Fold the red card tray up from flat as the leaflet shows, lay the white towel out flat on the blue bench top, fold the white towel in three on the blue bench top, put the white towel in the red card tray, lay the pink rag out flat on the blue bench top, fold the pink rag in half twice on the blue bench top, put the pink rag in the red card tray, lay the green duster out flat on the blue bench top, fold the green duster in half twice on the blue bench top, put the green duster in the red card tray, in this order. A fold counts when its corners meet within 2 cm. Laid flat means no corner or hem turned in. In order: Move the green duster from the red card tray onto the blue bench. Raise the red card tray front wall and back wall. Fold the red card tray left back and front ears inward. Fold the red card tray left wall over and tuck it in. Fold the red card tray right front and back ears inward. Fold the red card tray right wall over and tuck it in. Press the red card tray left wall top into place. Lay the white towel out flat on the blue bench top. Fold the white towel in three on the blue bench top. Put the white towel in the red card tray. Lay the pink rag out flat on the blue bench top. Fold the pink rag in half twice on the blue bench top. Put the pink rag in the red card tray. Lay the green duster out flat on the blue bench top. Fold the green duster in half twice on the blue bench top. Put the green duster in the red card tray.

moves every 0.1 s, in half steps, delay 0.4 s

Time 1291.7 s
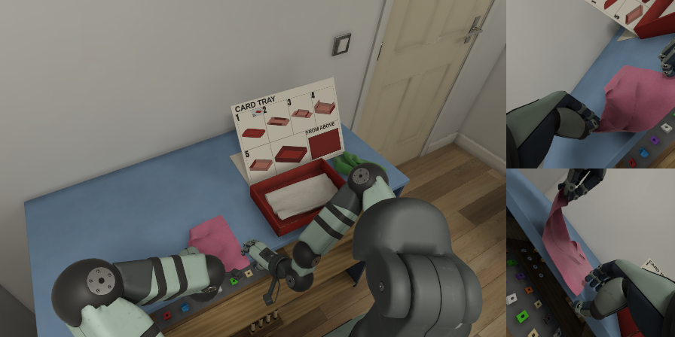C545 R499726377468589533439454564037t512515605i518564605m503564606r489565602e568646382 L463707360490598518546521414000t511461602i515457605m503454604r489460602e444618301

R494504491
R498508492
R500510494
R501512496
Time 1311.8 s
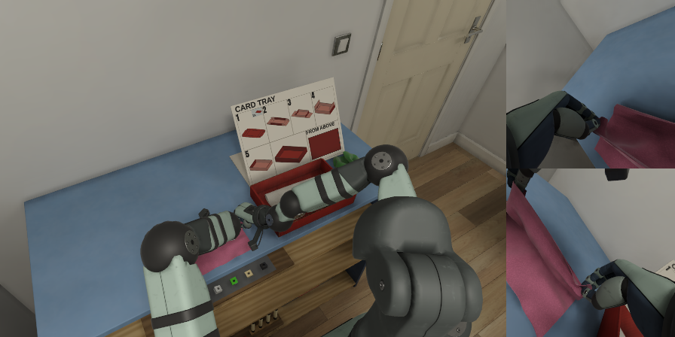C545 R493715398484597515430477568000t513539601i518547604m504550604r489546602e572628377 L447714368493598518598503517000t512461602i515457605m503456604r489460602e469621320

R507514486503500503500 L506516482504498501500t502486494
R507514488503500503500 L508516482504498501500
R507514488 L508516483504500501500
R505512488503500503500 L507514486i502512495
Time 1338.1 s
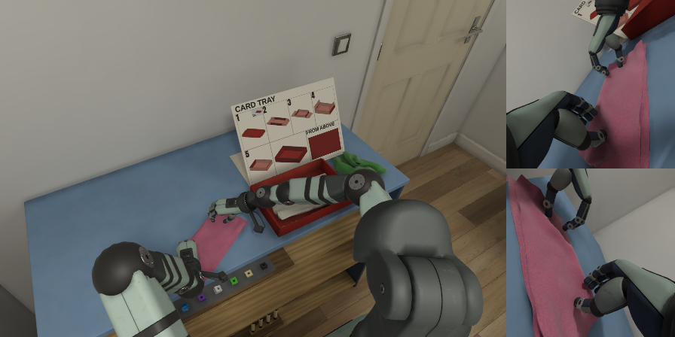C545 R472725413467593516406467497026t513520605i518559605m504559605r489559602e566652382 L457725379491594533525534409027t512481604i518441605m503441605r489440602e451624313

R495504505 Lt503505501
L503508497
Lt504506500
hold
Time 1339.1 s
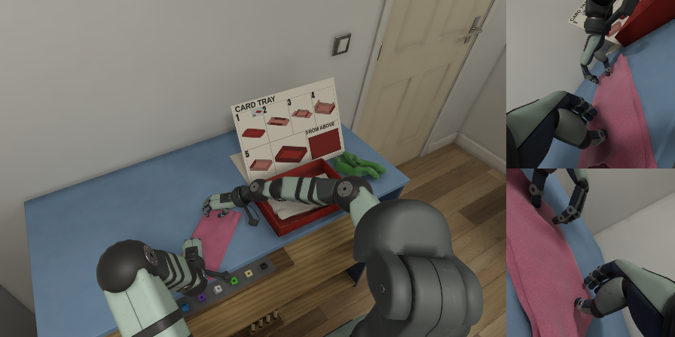C545 R468725417466593516406467493026t512520604i518559605m504559605r489559602e562655381 L460725380492594534521535409027t513481604i518441605m503441605r489440602e453624314

R486506503502494501500 L519504501498506500500
R486508503 L521504501498506500500
R486508503502496500500 L521504501500504500500t501505501
R486506501502494500500 L521506501500504500500
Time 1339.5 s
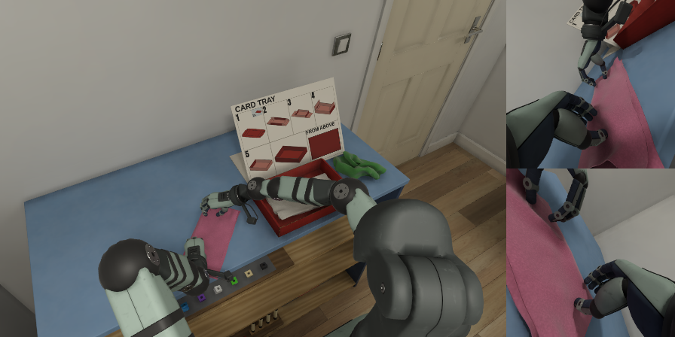C545 R466725419466593516406467491027t513519604i518559605m504559605r489559602e558658380 L463724381493594534519535408027t513481604i518441605m503441605r489440602e454625315

R487506499 L521506501500504500500t500504501e500510506
R487506497502496501500 L523506500500506498500
R488506495502494501500 L523506500500506498500
R490506492 L523506500
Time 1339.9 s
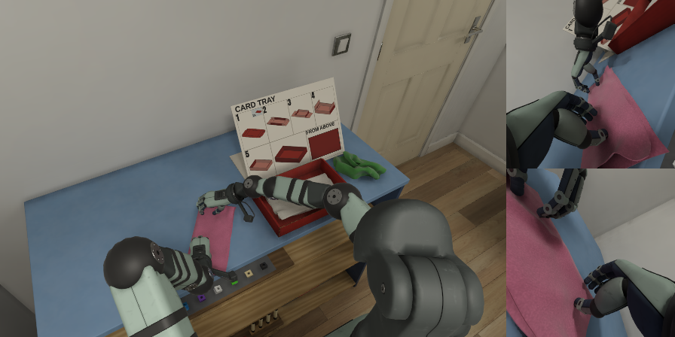C545 R463725420466592516406467487027t513520604i518559605m504559605r489559602e554661378 L467724381494594534516534407027t514481605i518441605m503441605r489440602e455624316

R490506492500496502500 L523506500500504500500
R489506490502494501500t501499501 L524506498500506500500
R489506488502494501500 L524506498498506500500t502506500
R488506486500494502500t502500501 L524504498498506500500t502507500
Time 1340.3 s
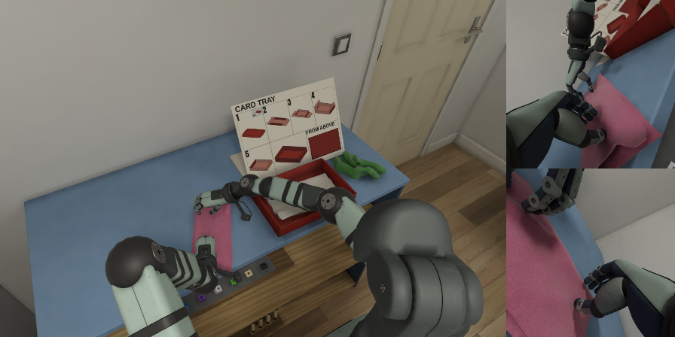C545 R460725420465592517407468483027t512519604i518559605m504559605r489559602e552663377 L471725382495594534512535407025t512479605i518441605m503441605r489440602e456625316

R490506484 L525502500
R492506484500496500500 L525502500500504498500
R491506482502494500500t504500500 L524502498500506498500
R491506480502494501500 L524502496500506500500t503505501
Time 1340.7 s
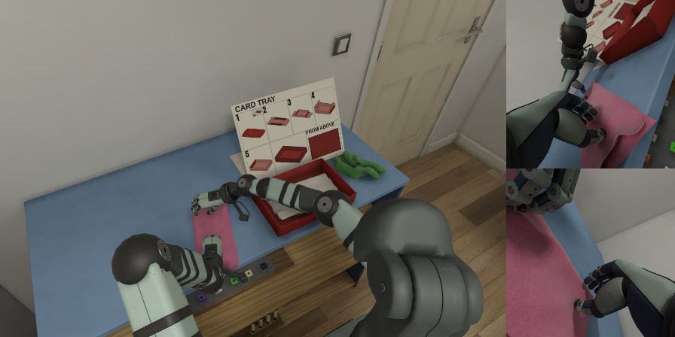C545 R458725419464592517408467479028t511518605i518559605m504559605r489559602e550664376 L475725382496594534509534406025t512479604i518441605m503441605r489440602e458625318

R494506483 L518502498
L512502497
Rt504499500
R500504494t504499500
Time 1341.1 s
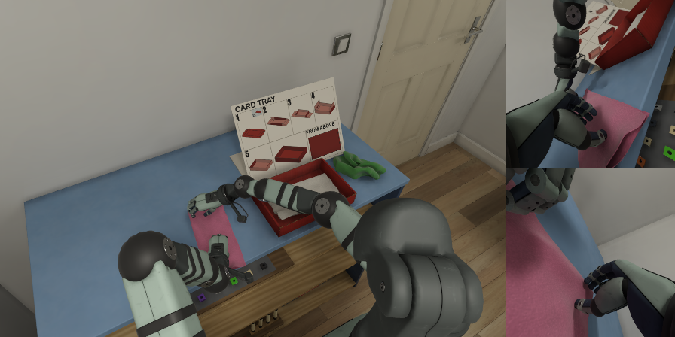C545 R456725416463591517409468475027t511520605i518559605m504559605r489559602e549664375 L480725383498594534506534406027t512481604i518441605m503441605r489440602e460625319

Lt502504501
Rt504498500
hold
R496504493 L500504498t502503501
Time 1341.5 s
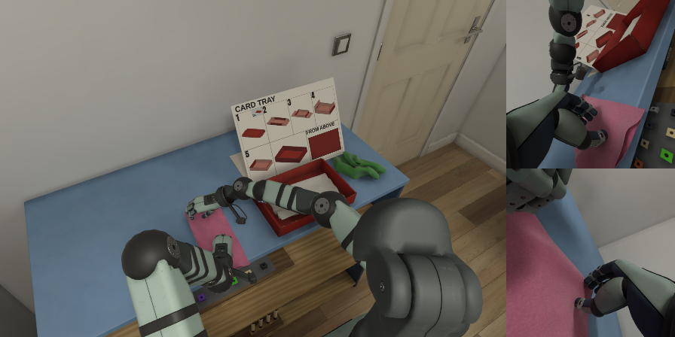C545 R456725415462591517409467475026t512521604i518559605m504559605r489559602e549664375 L482724383498594534505534406027t513481604i518441605m503441605r489440602e461625319

R492502492 L500506500
R489504490 L498506500
R487504491t502498501 L498506500
R488506493 L499506502
R488506493 Lt501502500
Lt500502500
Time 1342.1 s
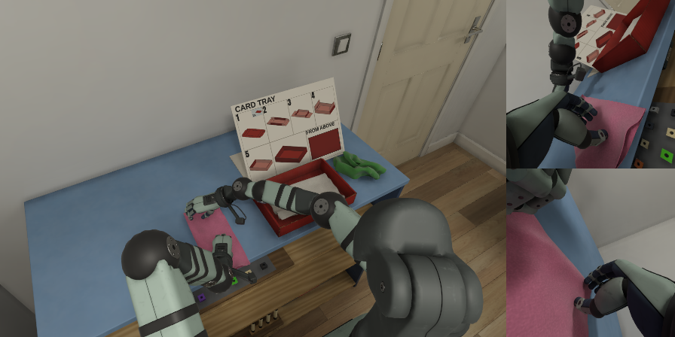C545 R454725415462591517409467474026t514520604i518559605m504559605r489559602e547664374 L482724383498594534505534406027t513481605i518441605m503441605r489440602e460625319

Rt501499500
L500506500t499502500
Rt501500500
L498504500
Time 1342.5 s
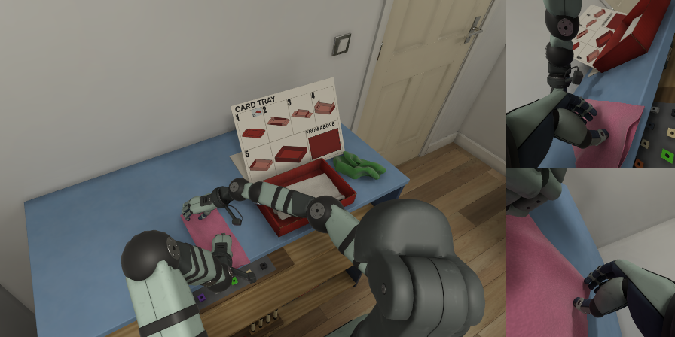C545 R452724414462591517409467475027t514519605i518559605m504559605r489559602e545666373 L482724383498594534505534406027t514481605i518441605m503441605r489440602e460625319

R506494492 L495496495t499502501
R514480488t500499500i500501500r500501500 L490488486t499503501i500498500m500499500r500499500
R531472484494510501500 L489484472504500499500
R549472475490524502500t499499500i500502500m500501500r500502500e568440534 L487486458506502500500t499500500i500499500
R563476472489530505500t499499500i500501500 L485490450508502500500t500500499i500498500m500498500r500498500
R567480471487528505500t499499500i500501500m500502500 L483496449508502500500t500499499i500499500m500499500r500499500
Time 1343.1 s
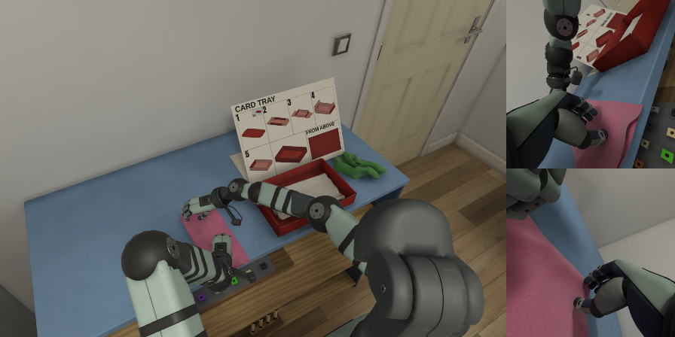C545 R453724413463591516409467475027t514519605i518559605m504559605r489559602e548662375 L481724383498594534505534406028t513482605i518441605m503441605r489440602e460624318

R567486465484528504500i500501500r500501500 L481504449508502500500t500502499i500497500m500497500r500497500
R564488457486530503500t499499500r500501500 L483510451508502500500t500501500i500499500m500499500r500499500
R561496456491528504500t500499500i500501500m500501500r500501500 L489518455510502500500t500504500i500497500m500496500r500496500
R557504455493524506500t500499500i500501500r500501500 L493524465513502501500
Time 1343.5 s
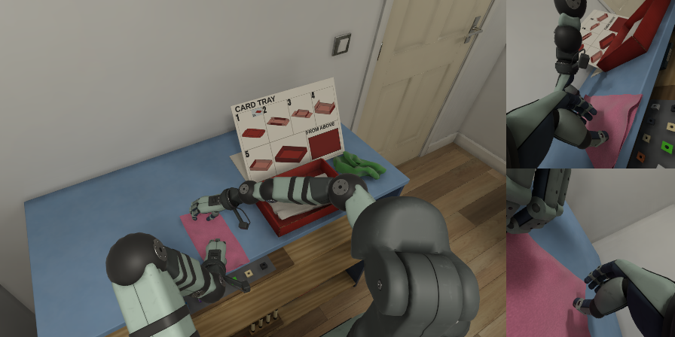C545 R464719409463591517407464493029t513518604i518561605m504560605r489561602e565649381 L477722374498592538504538408031t513483605i518439605m503440605r489439602e454622314

R554512451496524507500t500498500i500501500m500501500r500501500 L493518479509500502500t500502500
R550518446496526507500r500501500 Li500499500
R551520442496526507500i500501500m500502500r500502500 L502500500502500500500
R551518442496524507500m500501500r500501500e528528503
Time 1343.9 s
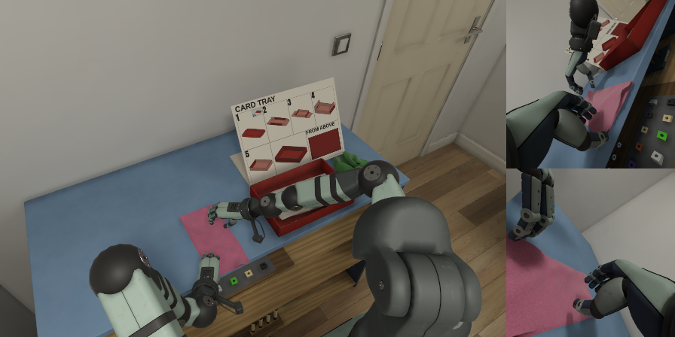C545 R478717400463591517410461517031t513517604i518562605m504562605r489562602e579644383 L474724364499590544503544410036t512485604i518437605m503437605r489436602e446634314

R547516447496524507500t500499500i500502500m500502500r500501500
R540518453496524507500i500501500r500501500
R531524459500516506500t500498500i500502500m500502500r500502500
R527528467
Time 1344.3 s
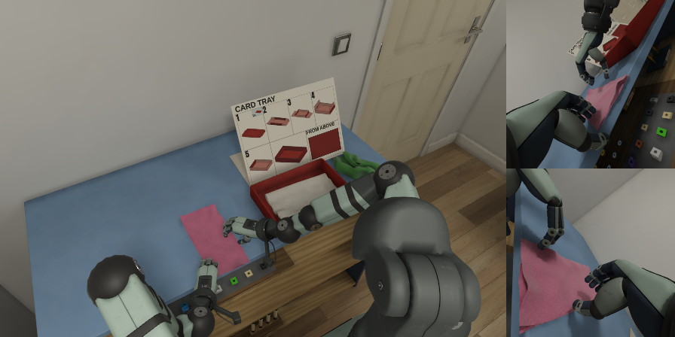C545 R489721389462590521417456535034t513516604i518563605m504563606r489563602e587648384 L473726363498589546503547412038t512486604i518435605m503435605r489434602e444638314

R518518481
R506506492500500502500
L501500496
hold
